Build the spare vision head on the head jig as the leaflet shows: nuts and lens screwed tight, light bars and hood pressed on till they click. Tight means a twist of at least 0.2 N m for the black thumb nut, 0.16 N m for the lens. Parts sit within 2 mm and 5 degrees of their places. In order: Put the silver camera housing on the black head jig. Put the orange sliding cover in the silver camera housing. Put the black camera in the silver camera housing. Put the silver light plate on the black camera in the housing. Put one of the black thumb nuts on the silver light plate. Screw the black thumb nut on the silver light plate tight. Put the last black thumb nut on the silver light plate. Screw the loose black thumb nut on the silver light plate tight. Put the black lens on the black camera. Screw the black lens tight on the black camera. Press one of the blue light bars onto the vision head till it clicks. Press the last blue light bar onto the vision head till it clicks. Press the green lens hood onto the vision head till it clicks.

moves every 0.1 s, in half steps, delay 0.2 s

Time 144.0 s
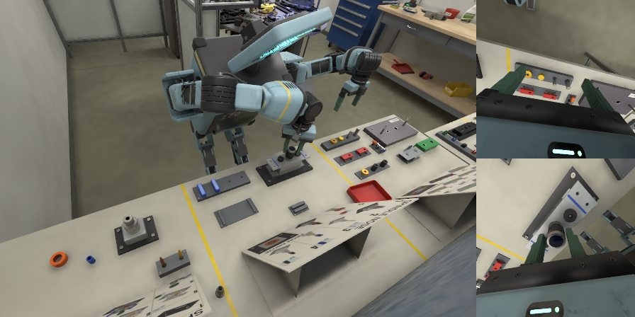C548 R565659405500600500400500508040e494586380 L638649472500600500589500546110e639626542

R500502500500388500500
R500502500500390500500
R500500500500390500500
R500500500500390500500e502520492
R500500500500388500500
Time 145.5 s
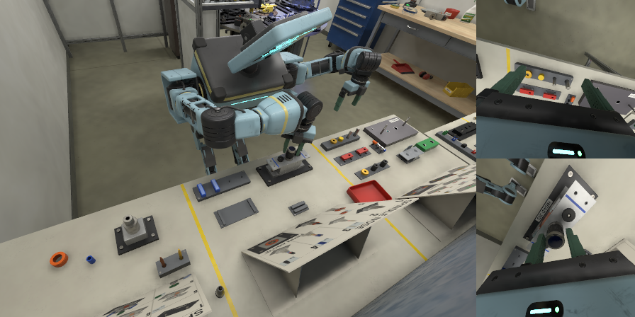C548 R565659405500600500599500488040e495606372 L638649472500600500589500546110e640626542

R500500500500388500500
R500500500500388502500
R500500500500388502500
R502500500500394500483
R500502500500432500500e502502500
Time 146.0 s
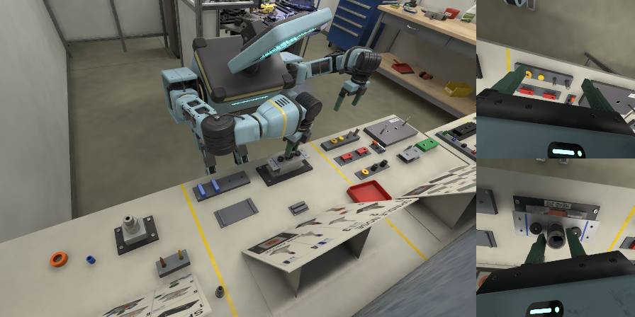C548 R565659405501600500569500572040e495611371 L638649472500600500589500546110e640626542

R500500500500474500500
hold
hold
hold
R498500500500546500500
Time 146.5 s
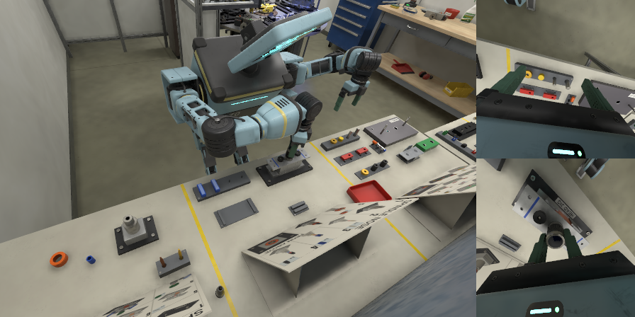C548 R565659405501600500514500599032e496613370 L638649472500600500589500546110e640626542

R500500500500592500500
R500500500500610500500
R500500500500610500500
R500500500500612500500
R500500500500612500500e495480503
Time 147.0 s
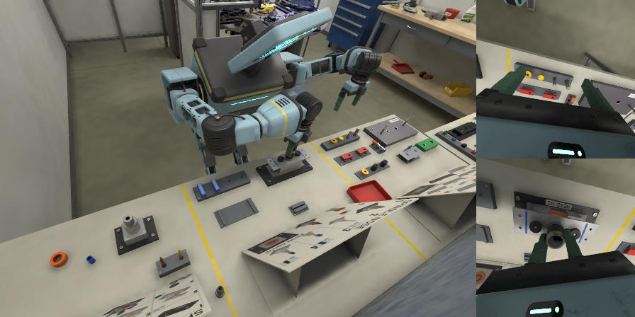C548 R565659405500600499570500571032e496611371 L638649472500600500589500546110e640626542

R500500500500610500500
R500500500500610500500
R500500500500612500500e495476505
R500500500500612498500
R500500500498610500500
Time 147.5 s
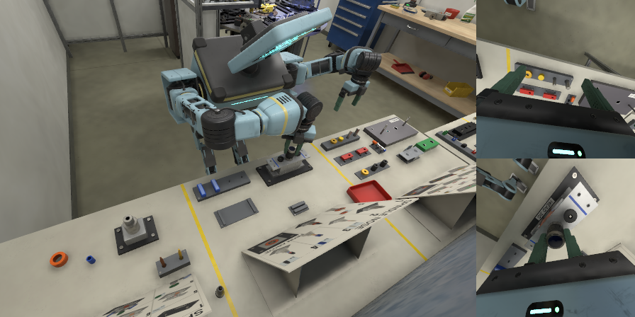C548 R565659405500600500597500475032e495606372 L638649472500600500589500546110e640626542

R502500500498610500500
R502500500500612500500
R502498500499612498500e496472509
R502498500499612498500
R502498500498610500500
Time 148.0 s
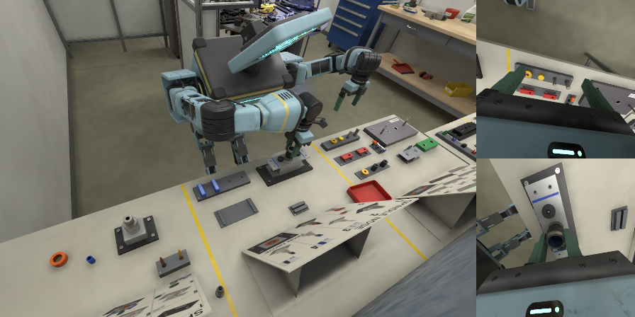C548 R565659405500600500527500404032e494601373 L638648472500600500589500546110e640626542

R502498500500610500500e499468514
R500498500498610500500
R500498500498612500500
R500498500500612500500
R500498500500610500500
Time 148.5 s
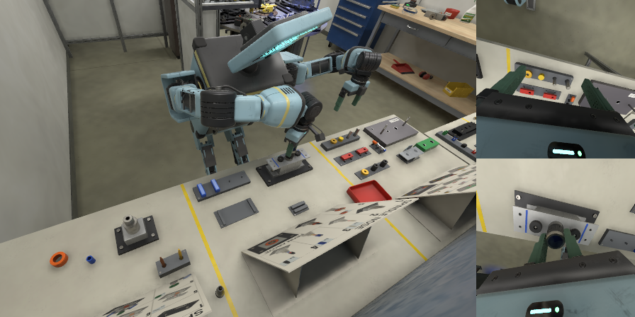C548 R565659405500600500431500427032e494593377 L638648472500600500589500546110e640626542

R500498500498610500500e502464525
R500498500498612500500
R500498500500612500500
R500498500500610500500
R500498500500602502515e506466533
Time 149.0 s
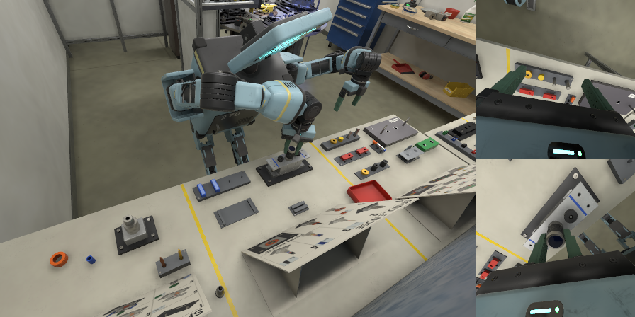C548 R565660405501600500403501523032e493584382 L638649472500600500589500546110e640626542

R500498502500564502508
R500498502500524500500
R500500500
hold
hold
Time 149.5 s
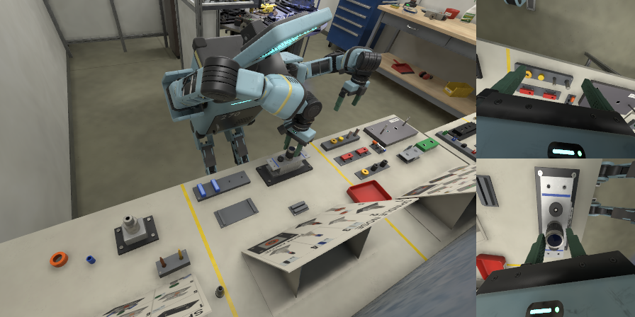C548 R565659405500600500433501574040e494578387 L638649472500600500589500546110e640626542

hold
R500500500500454500500
R500500500500408500500
R500502498500392500500
R500500498500390500500
R500500500500390500500
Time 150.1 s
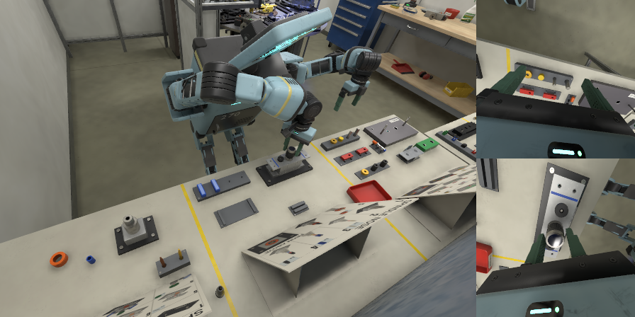C548 R565659405500600500412500548040e494581384 L638649472500600500589500546110e640626542

R500500500500390500500
R500502500500390500500e500526484
R500500500500390500500
R500500500500390500500
R500502500500390500500
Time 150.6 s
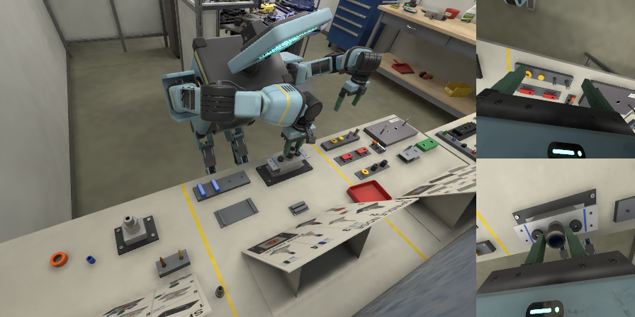C548 R565659405500600500409500458040e494590378 L638649472500600500589500546110e640626542

R500500500500390500500
R500500500500390500500e500522490
R500500500500390500500
R500502500500390500500
R499502498500390500500
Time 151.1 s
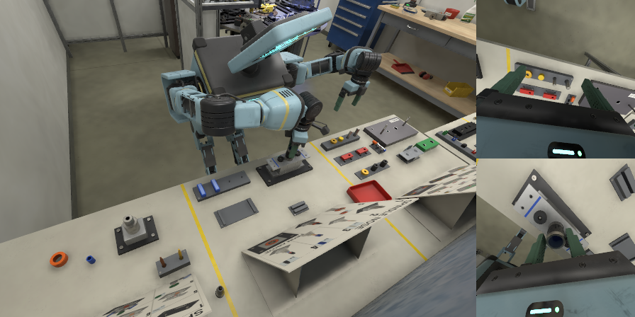C548 R565659405500600500500500400040e494598374 L638648472500600500589500546110e640626542

R498500500500390500500
R500500500500390500500e505516497
R502500500500390500500
R500500500500390500500
R500500500500390502500
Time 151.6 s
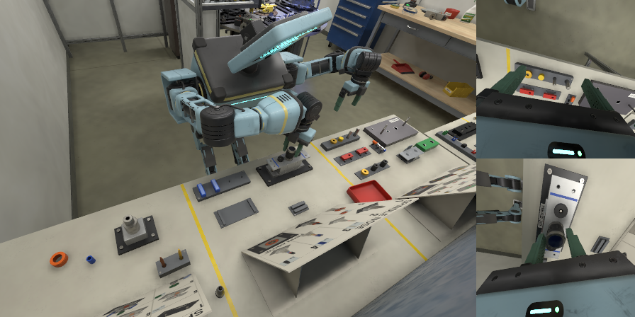C548 R565659404501600500585499448040e494604372 L638649472500600500589500546110e640626542

R500500500500390502500
R500502500500388500500e501516496
R500502500500390500500
R500500500500390500500
R500500500500390500500
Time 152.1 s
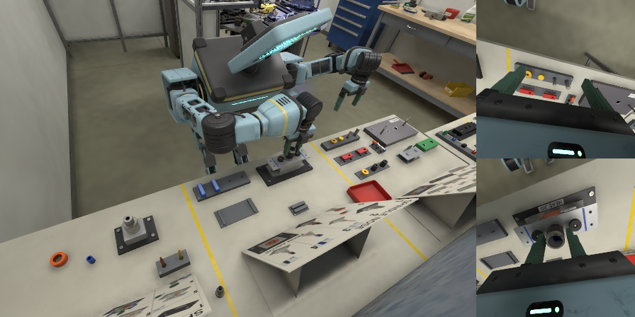C548 R565659405500600500593500537040e495610371 L638649472500600500589500546110e640626542

R500500500500398500483
R500500500500436502500
R500500500500476502500
R500500500500496500500
hold
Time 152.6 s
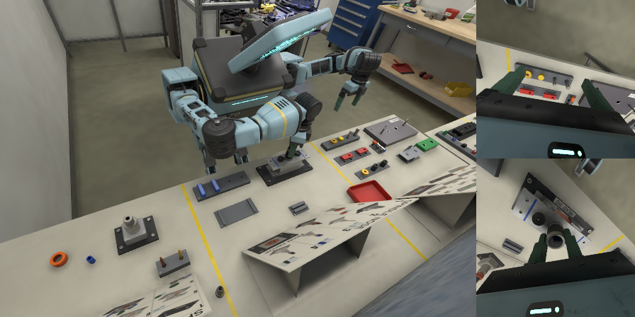C548 R565659405500600500519500598032e496614370 L638649472500600500589500546110e640626542

hold
R500500500500550500500e498488501
R500500500500600500500
R500500500500618500500
R500500500500618500500
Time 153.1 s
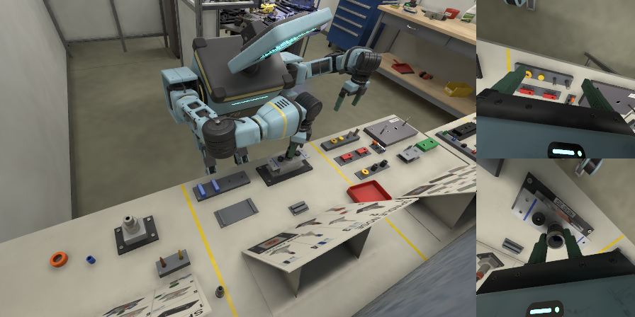C548 R565659405500600500531500595032e496613370 L638649472500600500589500546110e640627542

R500500500500620500500e495478503
R500500500500620500500
R500500500500620500500
R500500500500620500500
R500500500498618500500e495476505
